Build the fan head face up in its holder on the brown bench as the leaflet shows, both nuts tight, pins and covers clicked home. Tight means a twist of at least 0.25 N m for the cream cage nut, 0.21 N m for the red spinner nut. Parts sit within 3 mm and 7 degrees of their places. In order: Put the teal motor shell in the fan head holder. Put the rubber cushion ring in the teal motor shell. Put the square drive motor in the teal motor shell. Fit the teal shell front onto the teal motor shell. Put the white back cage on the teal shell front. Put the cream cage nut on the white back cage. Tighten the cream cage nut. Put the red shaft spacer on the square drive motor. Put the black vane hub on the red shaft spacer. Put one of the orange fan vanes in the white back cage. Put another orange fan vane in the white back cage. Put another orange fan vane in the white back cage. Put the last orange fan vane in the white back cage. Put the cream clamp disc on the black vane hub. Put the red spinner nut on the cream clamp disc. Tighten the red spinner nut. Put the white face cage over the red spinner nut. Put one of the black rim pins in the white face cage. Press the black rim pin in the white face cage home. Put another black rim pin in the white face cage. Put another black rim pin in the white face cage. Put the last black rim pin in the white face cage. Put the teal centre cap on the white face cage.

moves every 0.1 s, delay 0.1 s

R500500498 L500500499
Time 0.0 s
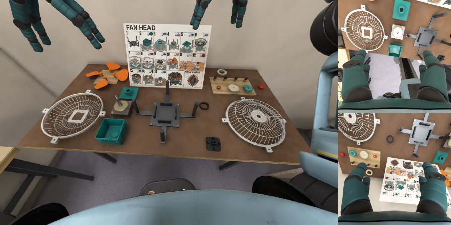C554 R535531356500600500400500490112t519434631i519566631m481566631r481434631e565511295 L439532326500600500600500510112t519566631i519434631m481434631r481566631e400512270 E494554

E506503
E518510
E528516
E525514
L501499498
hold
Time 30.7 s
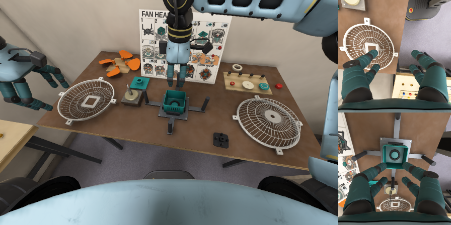C557 R505571330499600500491500400032t518476632i519524631m481524631r481476631e571517294 L411564307499600500494500400069t518542631i519458631m481457631r481542631e371544252 E500557

B522550479
B524557477
B526560475
B526560474
B526557475
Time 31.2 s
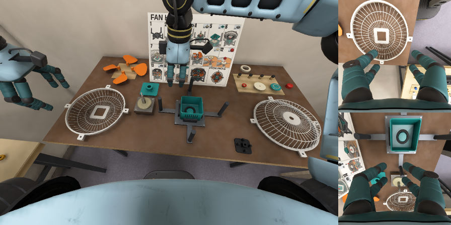C557 R505571330500600500491500400032t518476632i519524631m481524631r481476631e570517294 L412565307500600500494500400069t518542631i519458631m481457631r481542631e369544254 E500557

R502499499 B523552478
B519545481
B514535486
L503498497500500500500 B510522491
B504510496
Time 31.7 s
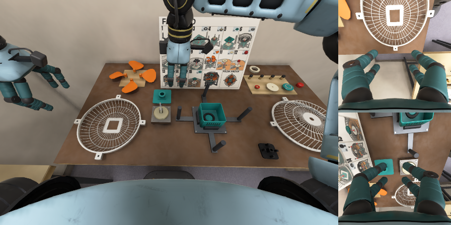C557 R506571330500600500491500400032t518476632i519524631m481524631r481476631e574516293 L412565306500600500494500400069t518542631i519458631m481457631r481542631e373544250 E500557

hold
hold
hold
hold
hold
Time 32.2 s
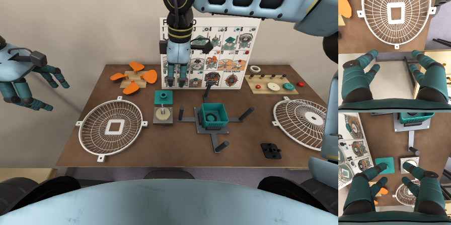C557 R505571330500600500491500400032t518476632i519524631m481524631r481476631e573516293 L412564306500600500494500400069t518542631i519458631m481457631r481542631e372544251 E500557

hold
hold
R494500491500499500500t500499499i500501500m500501500
R484502482500498500500t500498499i500502500m500502500r500498500
R474505472500497500500
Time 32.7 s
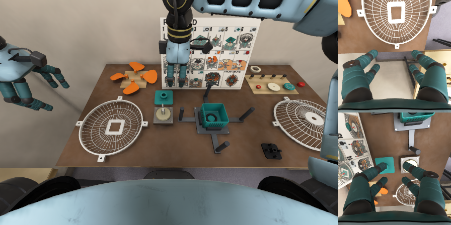C557 R505571329500600500491500400032t518476631i519524631m481524631r481476631e573516293 L412565307500600500494500400069t518542631i519458631m481457631r481542631e372544251 E500557

R468507467500496500500r500499500
R467511465500495500500
R469514466500495501500
R478519475
R487520485500498501500
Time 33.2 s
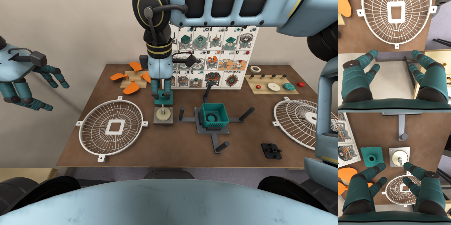C557 R493574318501600500496500400036t518474631i519526631m481526631r481474631e565515294 L412565307500600500494500400069t518542631i519458631m481457631r481542631e372544251 E500557

R496516493
hold
hold
hold
hold
